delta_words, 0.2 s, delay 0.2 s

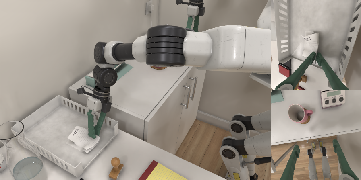R 286 486 1117, 0 100 0, 52 0 85, 124. L -165 691 633, -22 93 -31, 52 38 76, 2. Camera 1469, 0 60 80, 100 0 0

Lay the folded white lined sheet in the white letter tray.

R right 0 L right 3 down 13 away 5 tipnear 1 tipleft 1 close 1
